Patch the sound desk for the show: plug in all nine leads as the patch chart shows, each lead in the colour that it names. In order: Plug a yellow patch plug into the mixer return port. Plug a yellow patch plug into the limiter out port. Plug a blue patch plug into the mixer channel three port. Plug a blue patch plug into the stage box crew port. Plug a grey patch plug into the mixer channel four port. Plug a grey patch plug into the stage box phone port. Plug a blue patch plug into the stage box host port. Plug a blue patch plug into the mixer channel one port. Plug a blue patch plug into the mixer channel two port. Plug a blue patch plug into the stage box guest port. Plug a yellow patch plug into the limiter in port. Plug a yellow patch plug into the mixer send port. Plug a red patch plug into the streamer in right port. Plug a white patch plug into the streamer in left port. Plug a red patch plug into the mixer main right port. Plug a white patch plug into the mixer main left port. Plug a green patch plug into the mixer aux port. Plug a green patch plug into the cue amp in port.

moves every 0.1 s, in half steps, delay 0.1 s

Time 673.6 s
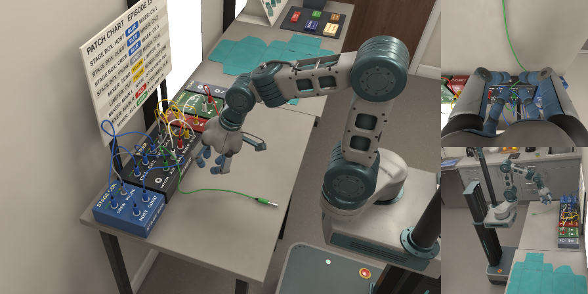C543 R498692440474596510412481457032t500475657i525500657m500525657r475500657e576598409

R528500491488498468500
R528500491488500468500
R529500489488500468500
R531500490487498467500
R534502489488498468500
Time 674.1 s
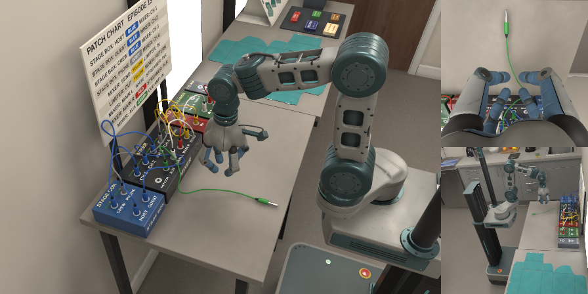C543 R507691437503600499410502457032t500475657i525500657m500525657r475500657e568598413

R531504490488498468500
R532510488489498466500
R533514487489500466500
R535518487488500468500
R535522486488498468500
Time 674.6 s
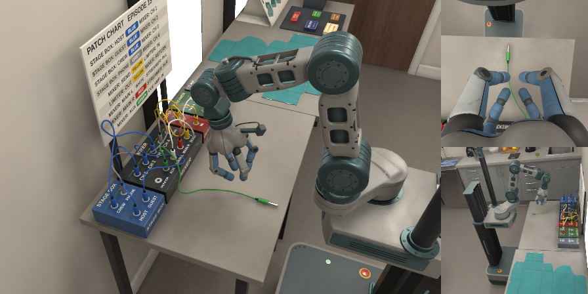C543 R517694433533594489415525454032t500475657i525500657m500525657r475500657e558601418

R535526487490498469500
R535528487490498469500
R537528487488500468500
R535528487489500471500
R527524490491500476500
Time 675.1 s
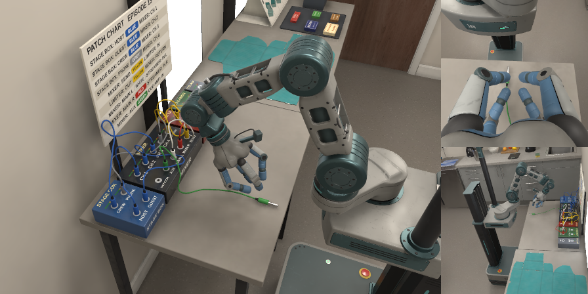C543 R527700429559579481425544450032t500475657i525500657m500525657r475500657e545605423

R519518493494500484500
R509510495497500492500
R504502497
hold
hold
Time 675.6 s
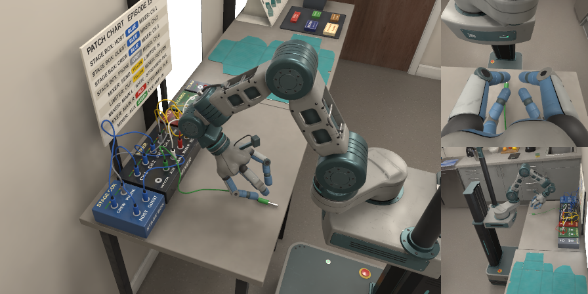C543 R531703428567571479430550448032t500475657i525500657m500525657r475500657e539609425

R505506504
R507512508
R509518513500502500500
R512524517500504500500
R514526518
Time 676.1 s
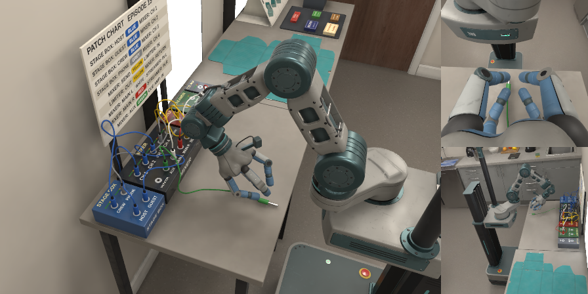C543 R533706430567571478430550449032t500475657i525500657m500525657r475500657e538609427

R515524516500502500500
R512518512501502498500
R507512510500502500500
R502506505
hold
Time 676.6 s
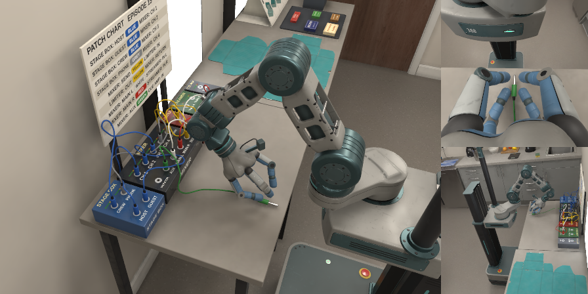C543 R535712433566571476429550450032t500475657i525500657m500525657r475500657e536611431

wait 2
R500502500
R500506500501502498500
R499510502
R499512502
R499510502500502500500
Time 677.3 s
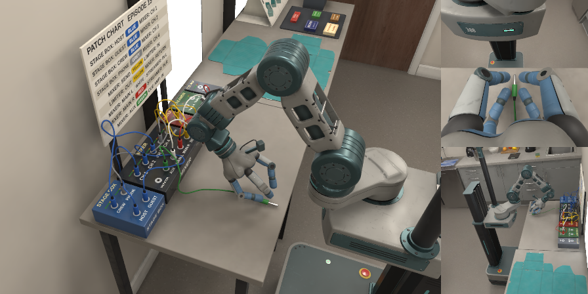C543 R535713433567571476429551451032t500475657i525500657m500525657r475500657e535612431

R499510502
R499512502500502500500
R499510502
R499508502500502500500
R500510500
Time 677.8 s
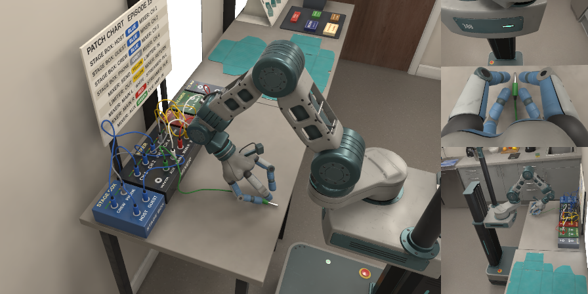C543 R535716433567570475428551452032t500475657i525500657m500525657r475500657e533613433

R500510500500502500500
R500508500
R500506500
R500506500
R500506500
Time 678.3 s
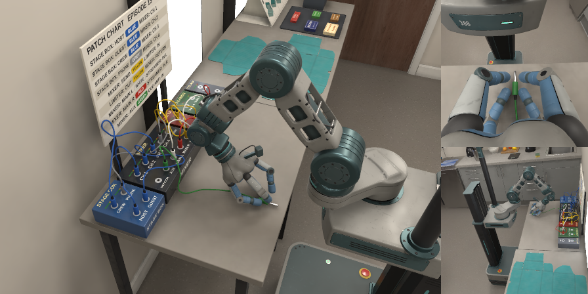C543 R535718433566570474428551453032t500475657i525500657m500525657r475500657e532615434

R502506501
R502506501
R500506500
hold
R500498500
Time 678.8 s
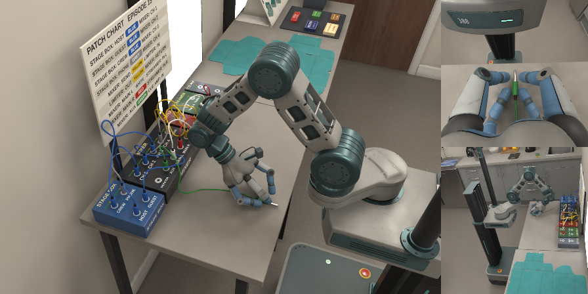C543 R535720434566570474428551453031t500475657i525500657m500524657r476500657e531615434

Rm500501501
hold
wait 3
R499502502
R499504502t500505500i495500500m500495500r505500500
R500504500m500495500
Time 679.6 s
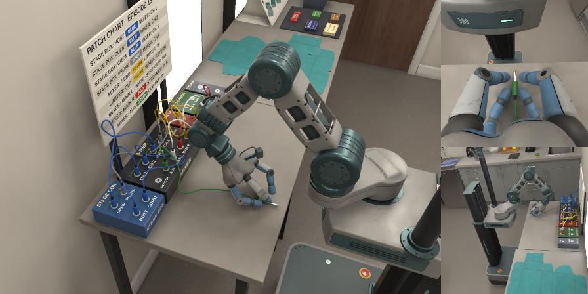C543 R535719434566570474428551453031t500475657i525500657m500525658r475500657e531615434

R500504500t500505500i495500500m500495500
Rt500505500i495500500m500499500r499500500
Rt500505500i495500500m500501500r499500500
Rt500505500i495500500
Rt500505500i495500500
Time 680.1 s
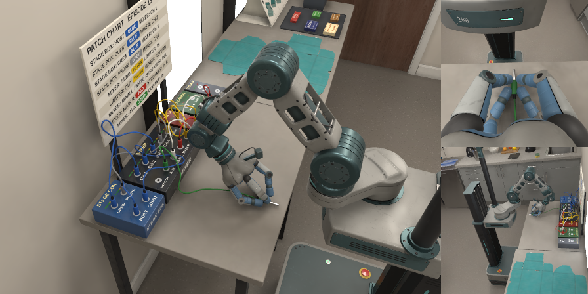C543 R535720434566570474428551453018t500483658i518500657m500520657r479500657e531616434

Rt500505500i495500500
Rt500505500i495500500
Rt500505500i495500500
Rt500506499i494500499
Rt500505499i493500499
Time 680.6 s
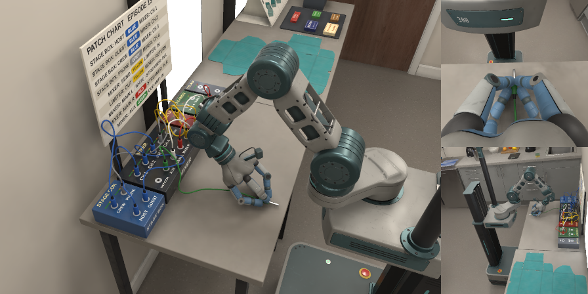C543 R535720434566570474428551453011t500490658i512500659m500520657r479500657e531616434

Rt500504498i494500497m500496499r503500499
Rt500506496i490500494m500492497r508500497
Rt500509494i486500491m500488494r512500495
Rr511500495
Rt500509495m500489495r511500495
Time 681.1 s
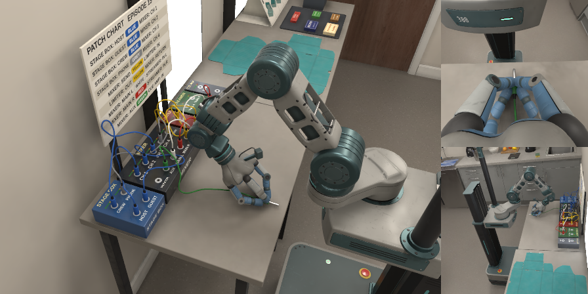C543 R535720434566570474428551453008t500492657i510500658m500518657r481500657e531616434

Rm500489495
hold
hold
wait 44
R500494500
R500488500
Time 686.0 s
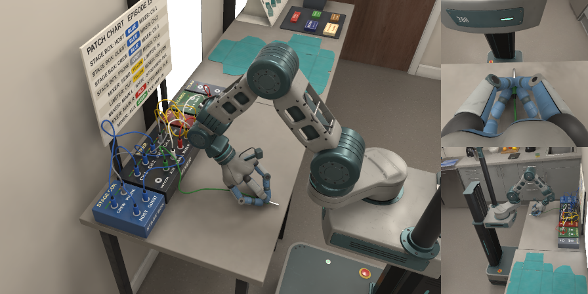C543 R535720434566570474428551453008t500492657i510500658m500518656r481500657e531616434

R500482500
R499476502
R498470504502500505500
R497466507502498510500
R500460518503496517500
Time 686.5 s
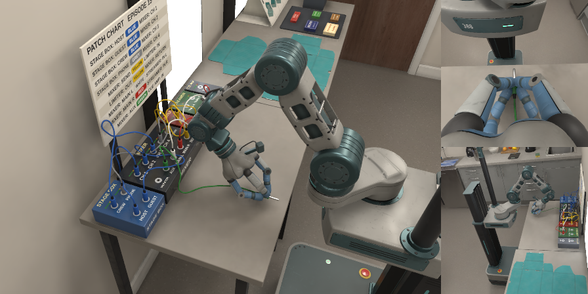C543 R535714434564573475426549453008t500492657i510500658m500518656r481500657e535612433

R503456530505494522500
R506452545507492523500
R507448556507492523500
R506448567507492523500
R507450574510492522500
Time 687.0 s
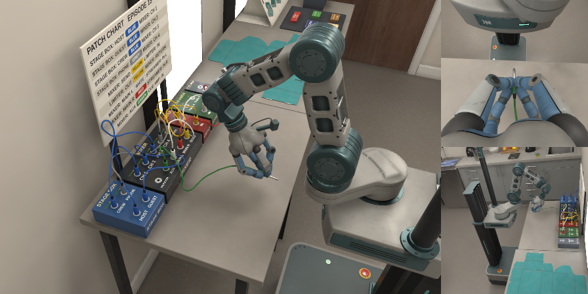C543 R535701446548586482420535451008t500492657i510500658m500518656r481500657e551602430

R506454576510490522500
R505456575510490522500
R504462572510492522500
R503468570510492522500e531498495
R500472566510494520500
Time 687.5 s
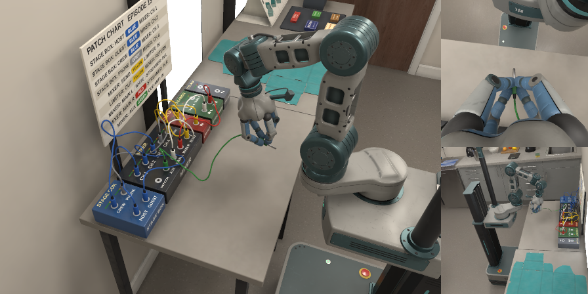C543 R536689468527596494418519446008t500492657i510500658m500518656r481500657e568598430

R499472564510496520500
R498474565512496521500
R500476566513496519500
R498478565513498519500
R497480567512498521500
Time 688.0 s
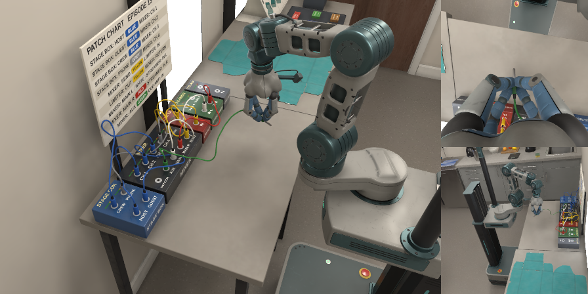C543 R535683484510599504417510445007t500492657i510500658m500518656r481500657e573598429

R496480569510496520500
R495482568510496520500
R493484572512498521500
R493484572512498521500
R492486574512496521500
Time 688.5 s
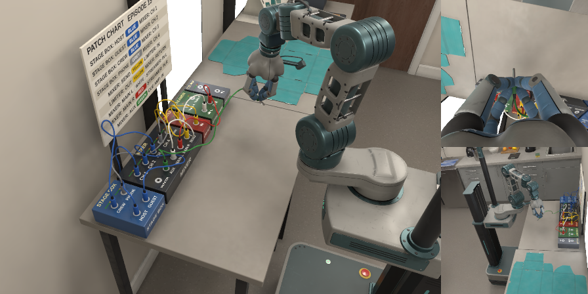C543 R533678505489598515418499443007t500492657i510500658m500518656r481500657e574598434

R493490572512496521500
R493494558509498518500
R495498539507500512500
R495500520504500506500
R499500506
